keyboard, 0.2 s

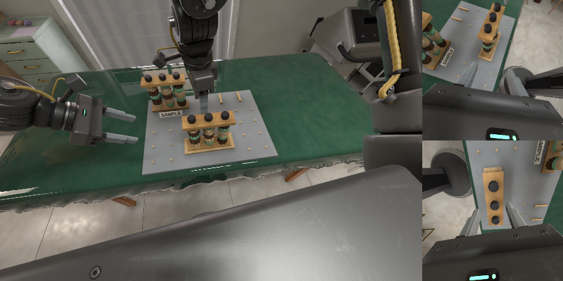R -31 329 346, 1 100 0, -31 0 95, 56. L -218 341 256, 66 70 27, 30 8 -95, 63. Camera 597, 0 84 54, 100 0 0

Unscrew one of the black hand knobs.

R> a19 f12 e5 x4 L> a3 f12 w3 k1 q6 l3 x3
